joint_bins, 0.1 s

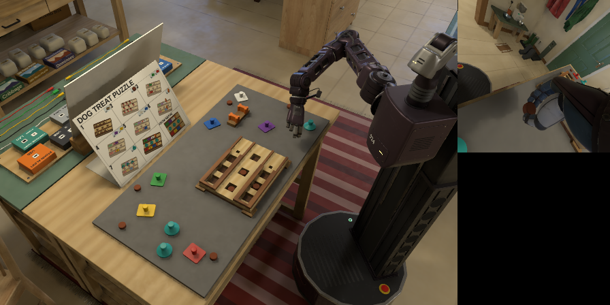R joints 99 101 -118 133 104 -50 -48, 274 -250 68, 0 -1 -100, 36 93 0, 19, tips 13 23 104, 20 55 105, 5 54 105, -9 34 51, -18 33 46. Torso joints 630. Base. Camera 759 761 1120, -14 -67 -73, -98 21 0

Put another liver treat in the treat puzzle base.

125 111 129 124 118 140 152 13 128 128 128 128 128 128 128 128 128 128 128 126 128 128 127 128 128 128 128
